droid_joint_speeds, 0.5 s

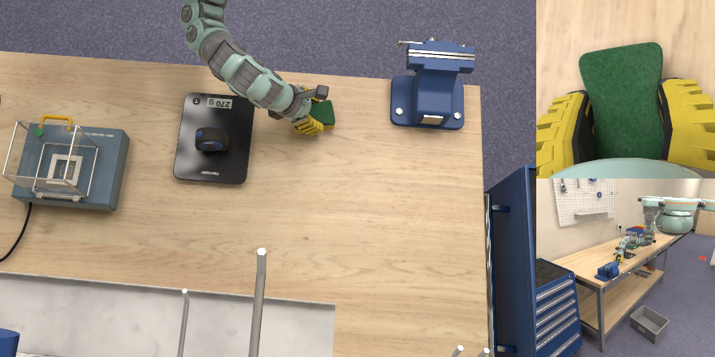R joints 26 -1 22 30 77 -30 122, 519 -18 931, 31 49 -81, 85 -53 0, 48. Torso joints 738. Camera 846 -388 1994, -25 17 -95, 64 77 -3

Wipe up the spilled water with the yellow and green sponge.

[0.31, -0.15, 0.12, 0.15, 0.06, 0.07, 0.10, 0.49, 0.002]
